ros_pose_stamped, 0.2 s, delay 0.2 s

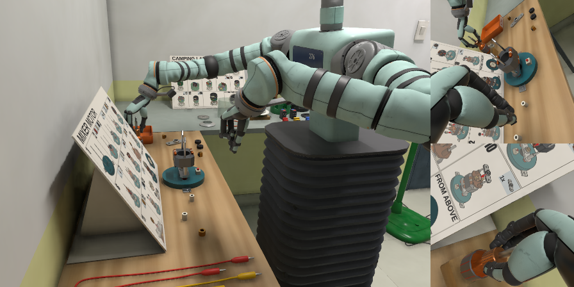R 620 -114 110, 0 0 -100, 88 47 0, 15, tips 13 25 104, 20 52 106, 6 53 106. L 398 251 187, 0 0 -100, -47 88 0, 0, tips 11 -35 105, 14 -43 106, 5 -37 60. Base. Camera 587 888 452, -21 -91 -36, -98 21 4
right_pose: {position: {x: 0.6196, y: -0.1141, z: 0.1101}, orientation: {x: 0.514, y: 0.858, z: -0.001, w: 0.000}}
right_gripper: {position: 0.0150}
right_thumb: {thumb_x: 0.0125, thumb_y: 0.0250, thumb_z: 0.1045}
right_index: {index_x: 0.0204, index_y: 0.0520, index_z: 0.1056}
right_middle: {middle_x: 0.0056, middle_y: 0.0532, middle_z: 0.1057}
left_pose: {position: {x: 0.3980, y: 0.2510, z: 0.1873}, orientation: {x: 0.242, y: -0.970, z: 0.002, w: 0.001}}
left_gripper: {position: 0.0000}
left_thumb: {thumb_x: 0.0113, thumb_y: -0.0349, thumb_z: 0.1053}
left_index: {index_x: 0.0140, index_y: -0.0434, index_z: 0.1056}
left_middle: {middle_x: 0.0054, middle_y: -0.0367, middle_z: 0.0599}
base: {forward: 0.0000, left: 0.0000, turn_left: 0.000}

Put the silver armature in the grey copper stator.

right_pose: {position: {x: 0.6195, y: -0.1136, z: 0.1599}, orientation: {x: 0.514, y: 0.858, z: -0.001, w: 0.000}}
right_gripper: {position: 0.0002}
right_thumb: {thumb_x: 0.0137, thumb_y: 0.0394, thumb_z: 0.1000}
right_index: {index_x: 0.0191, index_y: 0.0451, index_z: 0.1035}
right_middle: {middle_x: 0.0052, middle_y: 0.0452, middle_z: 0.1027}
left_pose: {position: {x: 0.3980, y: 0.2509, z: 0.1874}, orientation: {x: 0.242, y: -0.970, z: 0.002, w: 0.001}}
left_gripper: {position: 0.0002}
left_thumb: {thumb_x: 0.0133, thumb_y: -0.0403, thumb_z: 0.1040}
left_index: {index_x: 0.0145, index_y: -0.0388, index_z: 0.1045}
left_middle: {middle_x: 0.0054, middle_y: -0.0367, middle_z: 0.0601}
